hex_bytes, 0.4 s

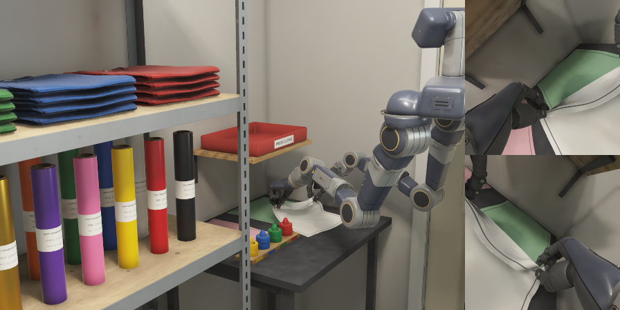R 309 676 2174, -19 97 14, -78 -24 58, 0, tips 17 42 122, 24 57 126, 4 54 125, -10 43 56, -22 42 51. L 163 657 2024, -16 97 18, 66 24 -71, 0, tips 12 -52 123, 22 -61 126, 6 -65 123, -10 -43 56, -22 -42 51. Base. Camera 1490, 0 22 97, 100 2 0

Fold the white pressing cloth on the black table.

8127937D98427FB7FEFFF8008008008008008008067F37F780080080080080080080686A81A7D37FF802FFF800800800800800800800800800800800800800800800800800800
